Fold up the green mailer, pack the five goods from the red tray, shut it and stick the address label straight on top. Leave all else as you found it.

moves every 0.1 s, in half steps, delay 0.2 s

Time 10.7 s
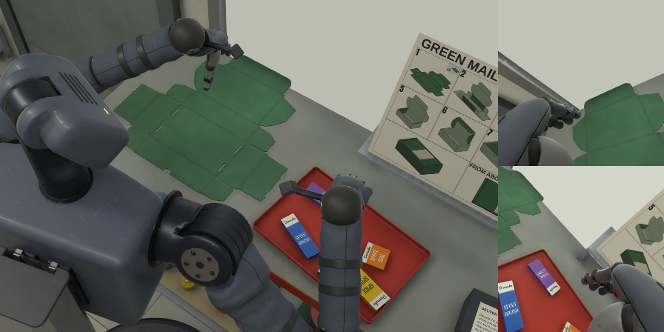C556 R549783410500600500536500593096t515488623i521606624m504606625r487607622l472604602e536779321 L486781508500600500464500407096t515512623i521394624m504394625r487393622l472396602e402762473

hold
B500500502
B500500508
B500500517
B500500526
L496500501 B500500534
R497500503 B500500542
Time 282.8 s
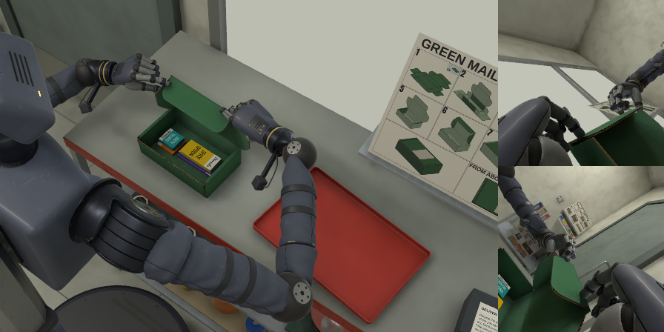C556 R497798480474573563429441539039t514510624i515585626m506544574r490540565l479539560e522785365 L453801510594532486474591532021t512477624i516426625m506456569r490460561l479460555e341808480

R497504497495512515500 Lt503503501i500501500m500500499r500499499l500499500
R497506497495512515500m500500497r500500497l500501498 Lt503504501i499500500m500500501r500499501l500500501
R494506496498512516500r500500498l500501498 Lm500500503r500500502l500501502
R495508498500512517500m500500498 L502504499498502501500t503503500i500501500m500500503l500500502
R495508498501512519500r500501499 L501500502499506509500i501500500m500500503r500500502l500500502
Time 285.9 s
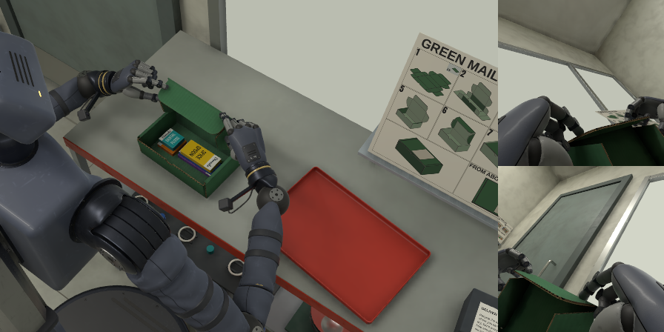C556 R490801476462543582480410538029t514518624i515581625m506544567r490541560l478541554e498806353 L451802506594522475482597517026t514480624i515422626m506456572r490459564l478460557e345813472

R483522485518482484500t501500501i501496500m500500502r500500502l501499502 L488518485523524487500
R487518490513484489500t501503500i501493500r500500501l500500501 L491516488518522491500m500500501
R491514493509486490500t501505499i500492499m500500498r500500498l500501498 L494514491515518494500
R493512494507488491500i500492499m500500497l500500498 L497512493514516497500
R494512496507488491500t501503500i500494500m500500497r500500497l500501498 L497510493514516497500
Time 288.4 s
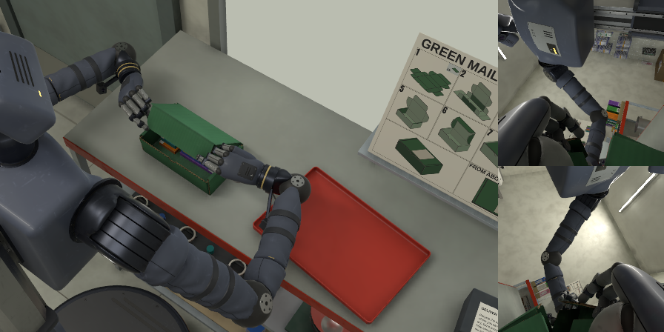C556 R481817465435543563434428482024t515521624i515576625m506543570r490541562l479539556e504805370 L442819495563545437528563573026t515481625i515425626m506456573r490460565l479460558e363801496

Ri500499500l501500501 L501500497
Rm500500501
hold
R501502502 Lt499501500i500499500m500500501r500500501l500501501
hold
R500500500t499500501
Ll500500501
hold
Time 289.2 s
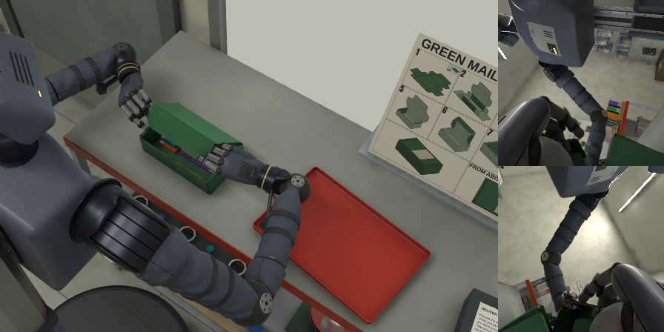C556 R481817465435543563434428482024t516521624i515577625m506543572r490541564l479540558e504805370 L442819495563545437528563573028t515483625i515424626m506457574r490460566l479461559e363801496

hold
Lt499501499
R499496503500504504500 L501494504494496500500
R500500500500500500500 L500500500500500500500
hold
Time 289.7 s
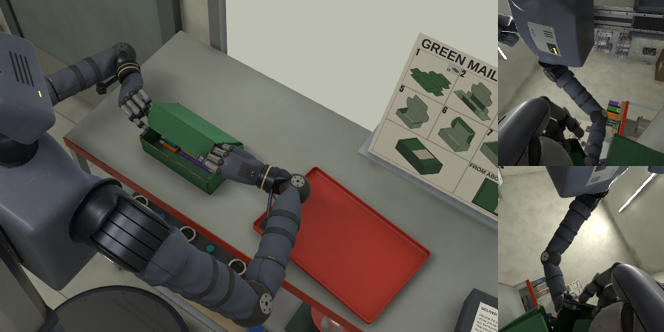C556 R481816465435543563434427482024t515521625i515577625m506543572r490541564l479540558e504805370 L442818495563545437528563572028t515483624i515424626m506456574r490460566l479461560e363801496

Rt500495500i500502500
Lt500499501
hold
Rm500500502r500500502l500500502
Rt500498500i500501500
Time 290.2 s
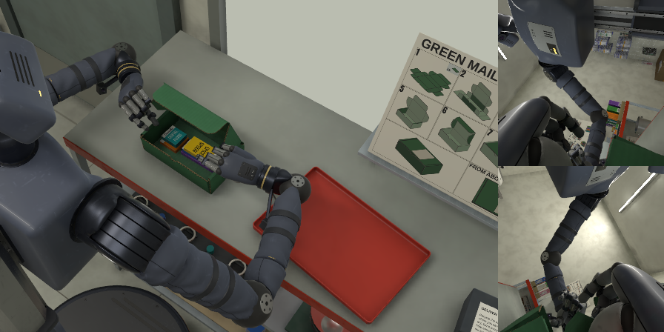C556 R481817465435543563434428482028t515517625i515578625m506543572r490541564l479540558e504805370 L442818495563545437528563573029t515484624i515424626m506456574r490460566l479461560e363801495

R501492502498506507500r500499501 L503494503492496501500
R504484505497512514500 L506486509483490500500
R501492504498506507500 L502492506491494499500
R497508499502494493500 L498508501511506500500e501490513
R499512496502490488500 L497512499517510500500e502484516
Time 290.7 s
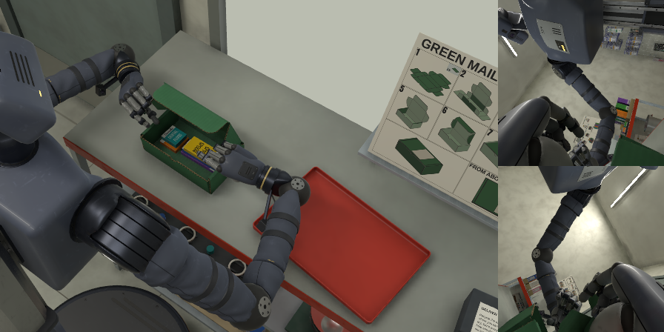C556 R481814466436541565437424486031t515515625i515579625m506543574r490540566l479540560e503806368 L443817496566541436525568569028t515483625i515424626m506456574r490460566l479461560e363801495

R501506497502494493500 Le501492508
R500502500
L499500498
hold
hold
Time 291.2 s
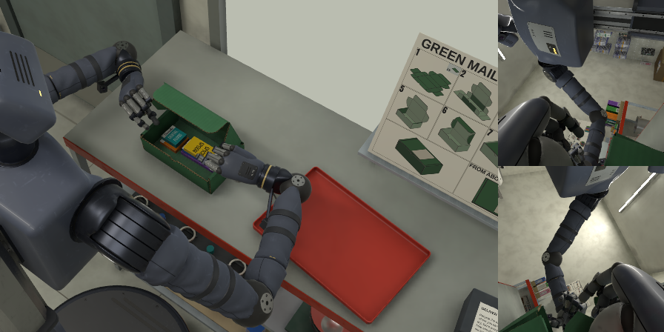C556 R481816465435543563434428482031t515515625i515579625m506543574r490540566l479540560e504805370 L442819496563546437528562573028t515483625i515424626m506456574r490460566l479461560e363800497

hold
R497498499
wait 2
R500500500
hold
R505500491 L489498504
R527498466 L457496521
R544496448498500501500 L433494533499498503500e448482516
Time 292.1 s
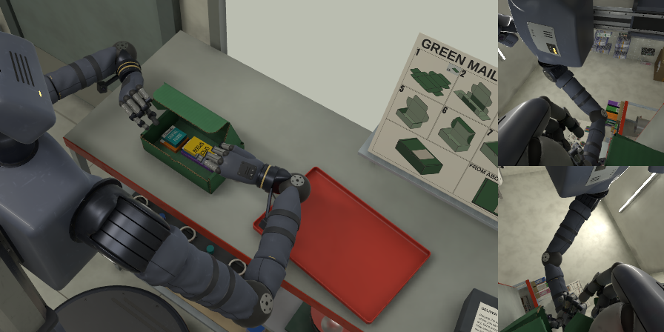C556 R481816465435543563434428482031t515515625i515579625m506543574r490540566l479540560e504805370 L442819496563545437528562573028t515483625i515424626m506456574r490460566l479461560e363800497

R544490455493504505500 L448492531493490509500e449478518
R537488473488510509500 L476490522485484517500e463486510
R528488489483512511500 L496490517482480520500
R521488498479514513500 L504488516480478521500
R517488504478516515500 L505486517480478521500
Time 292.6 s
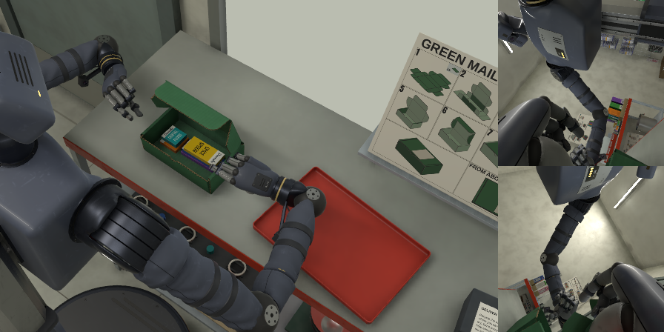C556 R490814456436544563435425488031t515515625i515579625m506543574r490540566l479540560e507801362 L432817502564546438519568571028t515483625i515424626m506456574r490460566l479461560e353796499

R516488507478516515500 L502486516483478522500
R514488509477516513500 L503484518483478522500
R513488512479516513500 L505484517480478521500
R515486511480516514500 L506486515480478521500
R515486511478516515500 L504486516482478520500i500499500
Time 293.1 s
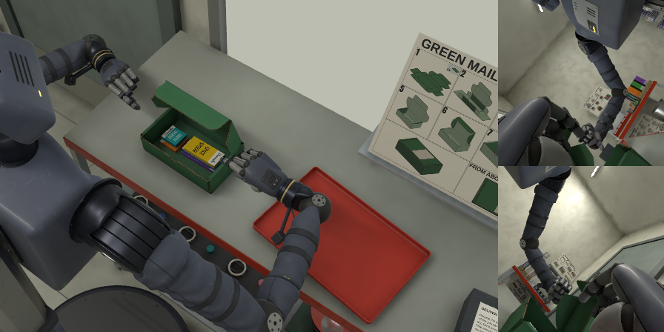C556 R495811457439550562445417513031t515515625i515579625m506543574r490540566l479540560e508799357 L433813507566549443491580559028t515483625i515424626m506456574r490460566l479461560e347796498

R513486512480516514500 L504488516483478522500
R511488513479516513500 L504488516483478522500e465488499
R509488512479516513500 L503488514482478520500e463486498
R509490512478516515500t500501500i500499500 L503488512482476520500e465490494
R509490512478516515500 L506488510480476521500e471498488
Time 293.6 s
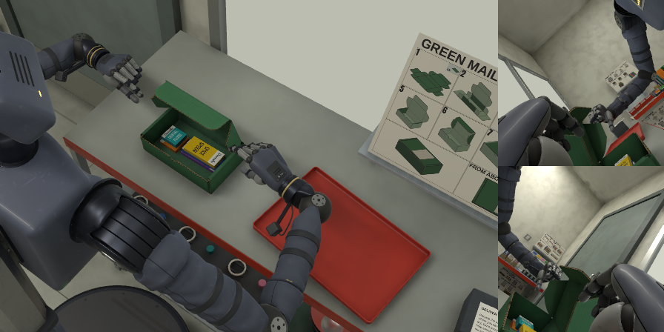C556 R499808460441555560459416536031t515515625i515579625m506543574r490540566l479540560e510796353 L434810511567553448465585540028t515483625i515423626m506456574r490460566l479461560e339795497

R509490512480516514500 L508490510481478523500e477502485
R507492512479516513500 L508490510483478522500
R507492512477516513500 L508490510482478520500
R507490512477516513500 L510490509482478520500
R508490514480516514500 L513490510483478522500
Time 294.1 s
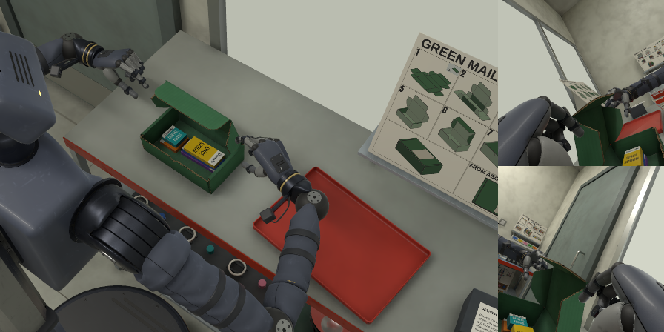C556 R501806464443559557477422558030t515516625i515578625m506543574r490540566l479540560e513792350 L436807515567557452442580515028t515483625i515423626m506456574r490460566l479461560e331793494

R508490516480518514500e513482495 L514490509483478522500
R508492516479516513500 L514488509482478520500t500501500
R508492514479516513500 L516490507482478520500
R508492514477516513500 L515490505481478523500
R506492515478516515500 L515492505481478523500
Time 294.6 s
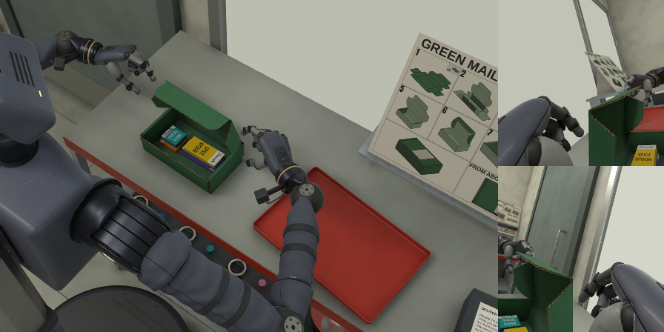C556 R503804468443563552496434575030t515516625i515578625m506543574r490540566l479540560e517786349 L439805517564562455427568489028t515483625i515423626m506456574r490460566l479461560e326788496

R499494520481514512500t500502500i500498500 L519492499486480519500t500499500i500501500
R473496530t501507499i501493499m500500499r500500499l500500499 L535496480494490511500
R456496535497500499500t500502500i500498500m499500500r499500500l500499500 L542498466e522494517
R469498521t500499500i500501500m499500500 L530500477e515498511
R490498506m500500501r500500501
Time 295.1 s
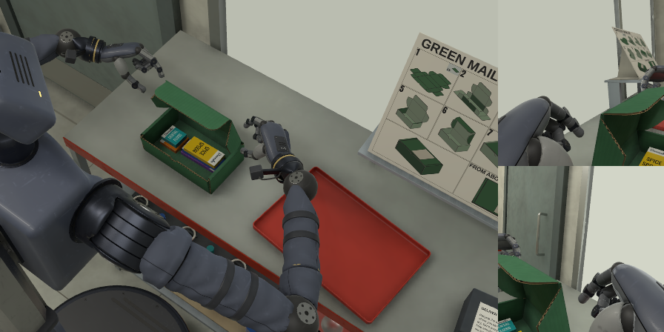C556 R502802473442566548511448585027t515518625i515575625m506543574r490540566l479540560e523778351 L445803517561566457421552468028t515483625i515423626m506456574r490460566l479461560e324780500

L499500498
hold
R499500503t500502500i500499500 L503500497t500497500i500502500
R494504511494500500500t501508499i501493500m500500499r500501499l500501499 L518500491498502505500t501493499i501507499m500500499r500500499l500500499
R484506519491498499500t500503500i500497500r500501500 L529498482499506509500t500498500i500502500m500500501r499500500l501500500
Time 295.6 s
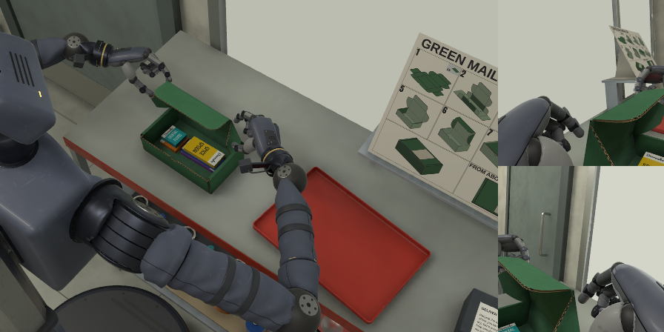C556 R498802475443567548510448585028t515517625i515576625m506543575r490540566l479539560e524778354 L448803514561567457421552468028t515483625i515424626m506456574r490460566l479461560e326780502

R478504520497496497500t500508499i500494499r500500499l500500499 L528498478502506506500i500501500m500500501l501500500
R475504512505494496500t501512498i501490498m500500497r500500497l501500497 L516502476507506497500t500499500i499500500r500500501
R475506497514492492500t501514497i501488498 L500508474512508487500t501499500
R480512487522492489500t500496500i499504501m500500501r500500501l500500501 L489512477513508480500
R482516481526492490500i499508502l500500502 L485514478515508477500t501498500
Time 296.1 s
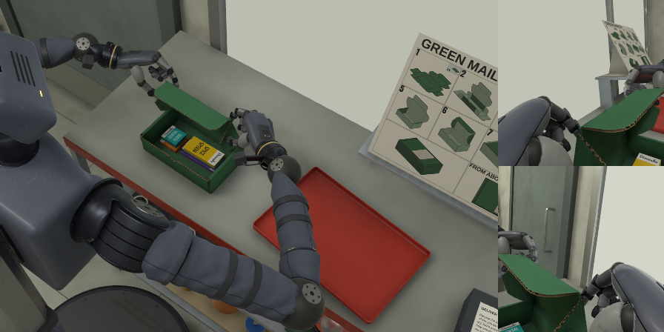C556 R494803479443569545507450586017t515524624i516569624m506543573r490540565l479539558e526777358 L454803510557569456418550472023t514480625i515427625m506457575r490460566l479461560e330780505

R482518481526492490500t501490502i499509502 L486516480515508477500
R484522481526492490500t502494501i500503500l500500501 L486518482515510477500
R484524482524490490500t502496501i500499499 L487520484515510477500
R486524482524488490500 L486522486515510477500t502498499e506538461
R487522484524488490500 L486524486515512477500
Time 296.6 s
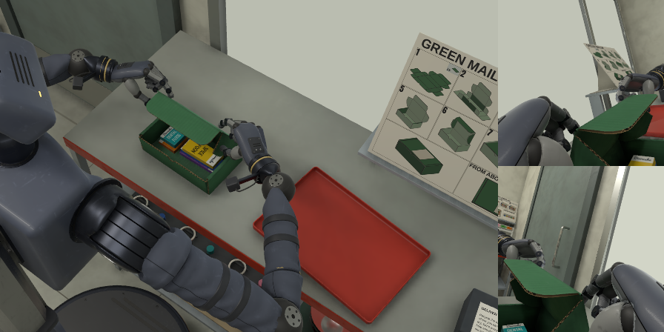C556 R489807475445563555495432573025t514519624i515574626m506543574r490540566l479539559e515791353 L451806504567563460428568487022t514479625i515427625m506457575r490460566l479461560e328792494

R488524485524488490500t501508499i501495499 L488526485513514480500i501501500
R489526487522486491500t501511498i501493499m500500498r500500498l500500498 L490526485514514481500t501499500
R489526489520486490500m500500497e468532517 L491526488514514481500
R492524490518486491500t500506499i500493499r500500497l500500498e474526517 L494524490513514484500
R495520493516488492500t500503500m500500498l501501498 L497520493510512487500
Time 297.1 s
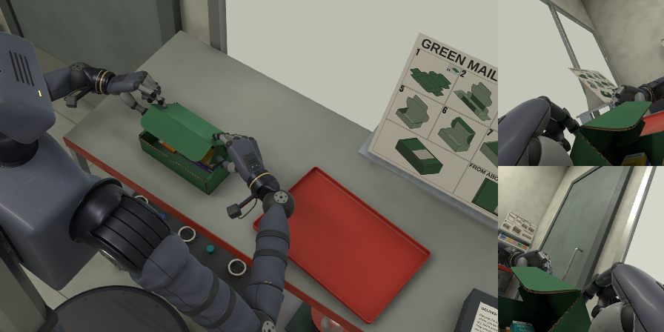C556 R486813471444554562482418555022t515521624i515572625m506543573r490540565l478539559e504801353 L447812501574555461442581504022t515479624i515427625m506457575r490460566l479461560e331801485

R496514495512492493500m500500498r500501498 L499514496509508490500
R497508499t500503500
Rt500504500m500501498r499501498l500500499
Rm500500498r499501498l500500498 L502500499500502500500t499498500i499500500
Rt500502500i501496500m500500497r500501497
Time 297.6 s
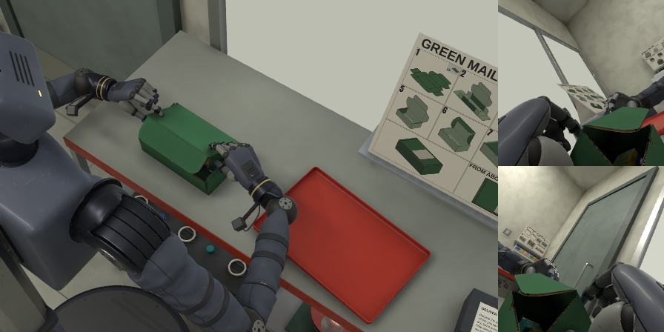C556 R484817469442550564472414542018t515524624i515570625m506543570r490541562l479540556e500806356 L446817499576550459452586517022t516479624i516428625m506457575r490460566l479461560e335805482

Rt500501500i501497500m500500499r500500499 Lt499498501
Rt500500499i501498500
Rm500500502r500499502l500500501
Rt500499500i500499500m500500503l500500502
Rr500500502 Lt499499499
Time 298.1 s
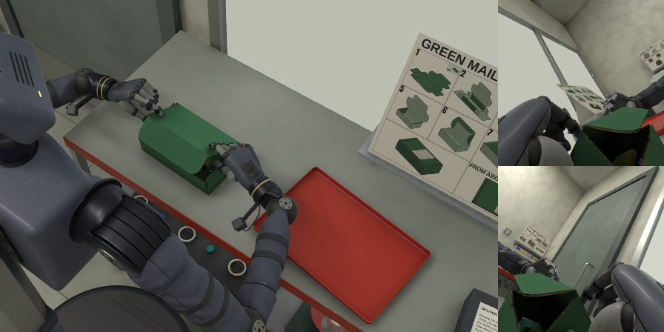C556 R484817469441550564472414542018t515524624i515571625m506544567r490541560l479540554e500806356 L446817499576550458452586517022t516479625i515427625m506457575r490460566l479461560e336805483

Rm500500502r500500502l501499502 Lt499498499i500501500
Ri500499500m500500502r500500502 L489488511501498502500t499508499i500492500
Rl500500502 L468466528502496506500t499505500i500496500
Rm500500502r500500501l500500501 L466458528504492516500t499509500i500493500
L483466511508488525500t500501500i501500500
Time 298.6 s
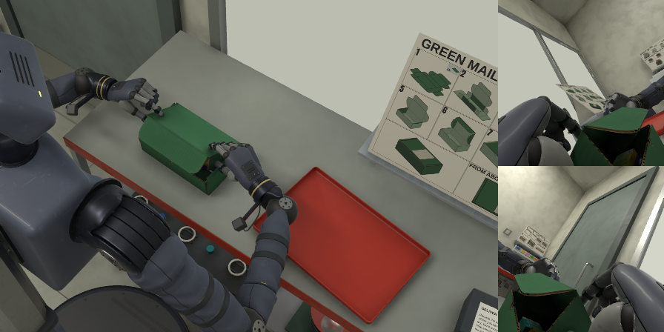C556 R485817469441550564472414543019t515523624i515571625m506544571r490541563l479539557e500806356 L445816500576551459451586517024t515480625i515426625m506457575r490460566l479461560e335804483

Rr500500501 L499472496510486530500t501503500i500497500e456442537
L505474491510484530500t501499500i500499500e461434543
L507476491510484530500t501502500i500497500
L506478489511484532500t500501500i500499500
Ri500498500l500500501 L505480491511484532500t500502500i500498500
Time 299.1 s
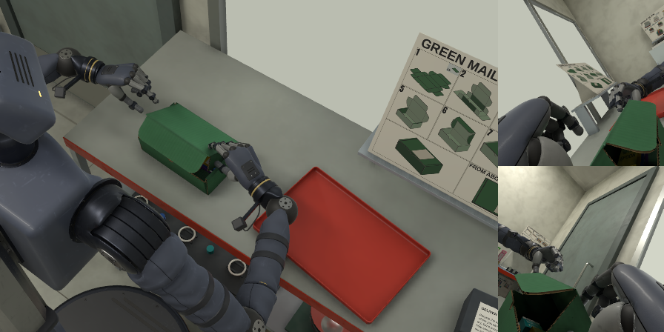C556 R484817469441550564472414543020t515523624i515572625m506543572r490541564l479539558e500806356 L441808503566569471432571516033t515486624i515420625m506456575r490460566l479461560e323790491

L505482491510484530500t500501500i500499500
L507482491510484530500t500501500
L509484490510484530500
L510488492511482532500t500501500i500499500
L512492491511482532500
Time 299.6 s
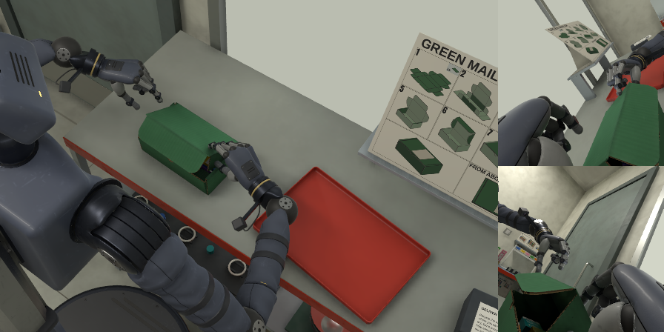C556 R484817469442550564472414543020t515523624i515572626m506543572r490541564l478539559e500806356 L442803500545588486412547510036t515488624i515418625m506456575r490460566l479461560e321772504

L512492491510482530500t500501500
L511496489508480527500
L510500487506474521500
L508500482503468514500
L508500477501464508500
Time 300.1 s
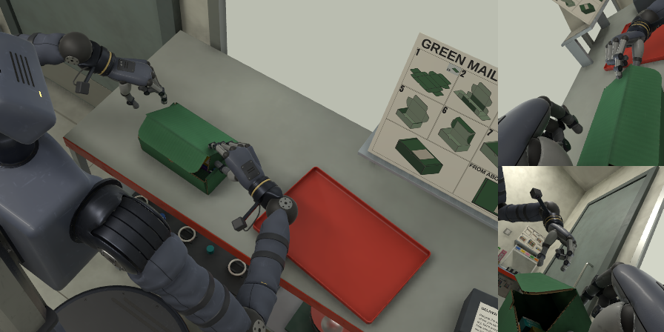C556 R484817469442550564472414543020t515523624i515572626m506543572r490541564l478539559e500806356 L444802498520598499402520497037t515489625i515417625m506456575r490460566l479461560e333772510

L512500471502462506500
L517502467502462506500
L518504465500464506500
L520506464500464506500
L522506463502464506500t500499500i500501500e592528487
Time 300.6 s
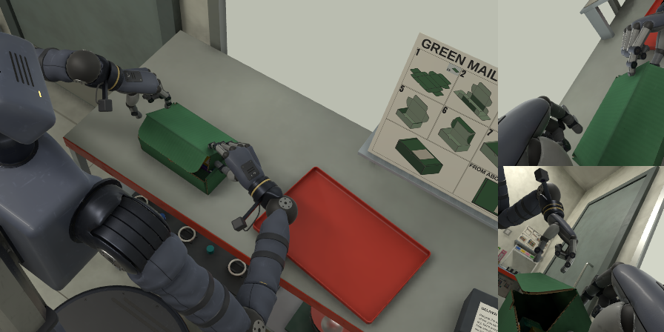C556 R484817469442550564472414543020t515523624i515573626m506543572r490541564l478539559e500806356 L447802492511599506407512466037t515489625i515417625m506456575r490460566l479461560e347781510

L532514462502470506500t500497500i500503500m500500499
L548530459501480504500t501489499i501511499m500500497r500499498l500499498
L544536470501488502500t500499500i500501500m499500500r500499500l499500500
L522530489501496502500t500492499i500508499m500500499r500500499l500500499
R513486489499498498500i500499500 L503520503t499502500i499498500m500500502r500500501l500500501
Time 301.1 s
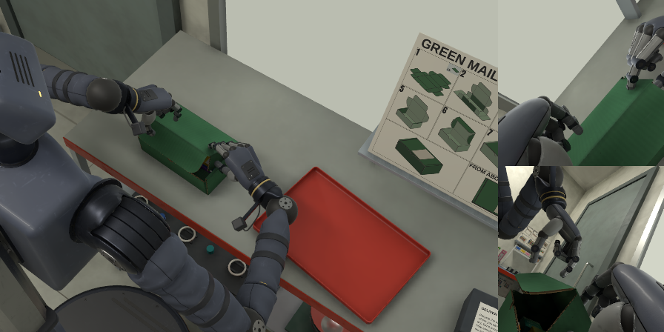C556 R484817469442550564472414543020t515523624i515573626m506543572r490541564l478539559e500806356 L455806482504600509420509441032t515485624i515421625m506456573r490460566l479461559e371790506

R537462473496498495500i500500499 L496512501t500501500m500500501
R547452471489500487500t500498500i500502500 L497506499m500500501r500500501
R541456484479498480500t500495500i500505500m500500501r500500501
R532462500473496476500t500490500i500508500 Li500499501
R533464513473498474500t500489500i500510500m500500501l500500501
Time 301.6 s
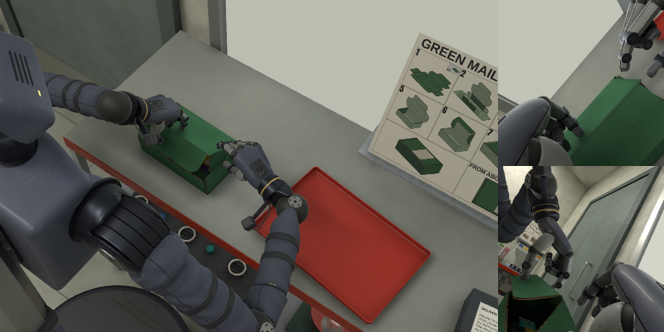C556 R491811465444556561468417546020t515523624i515573625m506543572r490541564l478539559e506800352 L458810481504600509421508439029t515484624i515423625m506457574r490459566l479461559e373792504

R531466520474498474500t500493500i500506500m500500501 Li501500501
R530466522474498474500t500493500i500504500r500499501 Li501501500
R528470523474498474500t500494500i500505500l501500500
R526474528474498474500t500490500i500508500
R521478532474498474500t500494500 Li500502500
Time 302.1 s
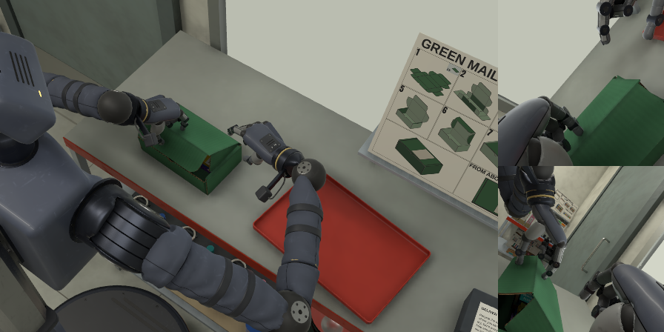C556 R500802467459580543449440562037t515511624i515583625m506543574r490541566l478539560e522783356 L458810481504600509421509440031t515484624i515421626m506457574r490460566l479461560e373792504

R517482536474498474500t500491500i500509500
R512492547474496474500
R509504561477492475500t500491500i500509500
R500518577479488478500 Li501503499
R491532592482486481500t500495499i500504499
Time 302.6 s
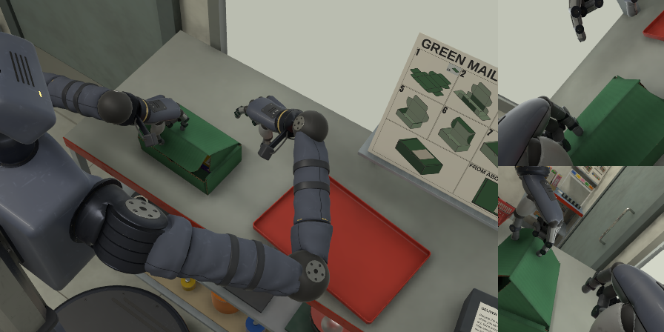C556 R506798476480596522436470571056t514498624i515596626m506543574r490540566l479539560e529774373 L458810481504600509421509440031t515484624i515421626m506457574r490460566l479461560e373792504

R477542595484484482500t501495499i501505499
R462548588484484482500t501500500i501500500
R449556567488488485500t500497499i500503499 Li500502500
R445570545494492491500
R439580524499496496500t500497499
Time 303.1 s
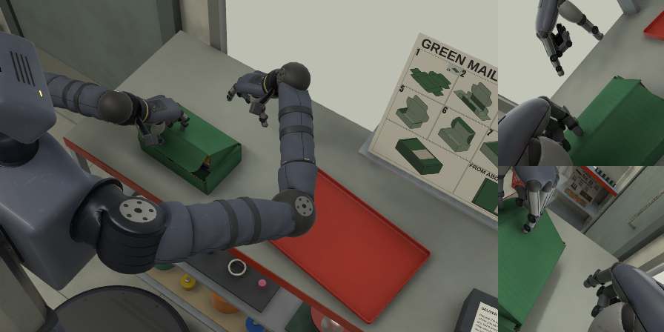C556 R502808498496600503424495565069t515490624i515604624m506543574r490540566l479539560e524771406 L458811481504600509421508440030t515484624i515422625m506457574r490460566l479461560e373792504

R432580512 Li500503501
R446558504i500501500
R474526500
hold
hold
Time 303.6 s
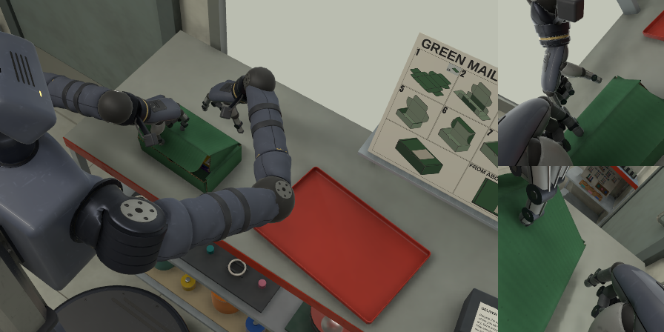C556 R487826505500600500421500562072t515488623i515606624m506543574r490540566l479539560e515778414 L458810481504600509421508440030t515484624i515422626m506457574r490460566l479461560e373792504

hold
hold
R480508504 L499500503i500502499
R464514506500502500500 L497500503501500497500t500499500i500503499
R466512501 L495502504505502491500
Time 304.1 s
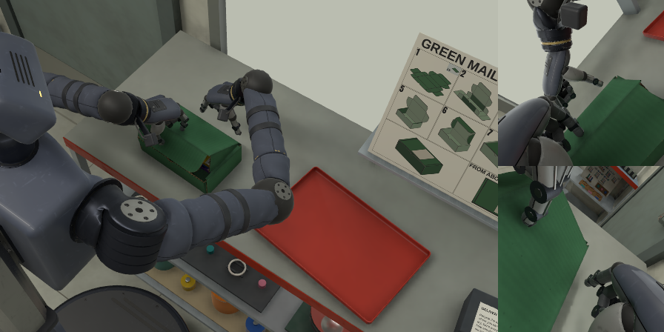C556 R486827505500600500421500562072t515488623i515606624m506543574r490540566l479539560e515779414 L458810481504600509421508440030t515484624i515423626m506457574r490460566l479461560e373792504

R481506495 L494506502511502485500
R493502494 L496508501516504476500t500492499i501507499m500500499r500500499l500500499
R499500496 L496510501521506472500m500500497r500500497l500500498
L498512501522506470500e447506495
L498512501522508470500t499494500i500506500m500500497r500500497l501500498
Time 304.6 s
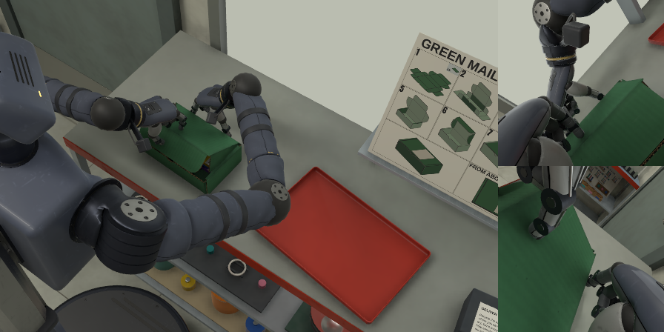C556 R480829504500600500422500562072t515488623i515606624m506543574r490540566l479539560e514780414 L458811482514598517421521442027t516483624i515426625m506457574r490460566l479461559e366793503

L498514501521510470500t500494500
L500516500519510473500i500505500
L500512500513508484500t500493499i500506499m500500499l500500499
Lt500493499r500499499
Ri501500500 Lt500493499i500506499m500500499r500499498l500499499
